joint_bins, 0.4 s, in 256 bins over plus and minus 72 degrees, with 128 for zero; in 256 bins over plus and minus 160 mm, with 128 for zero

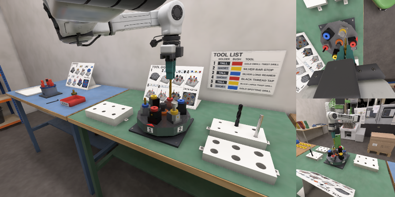R joints -23 86 84 103 -87 -96 56, 720 -217 294, 0 0 -100, -71 71 -1, 9. Torso joints 556. Base. Camera 188 6 415, 91 -21 -36, -24 -97 -4

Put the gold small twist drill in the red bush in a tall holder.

112 125 132 131 132 131 141 0 126 128 128 128
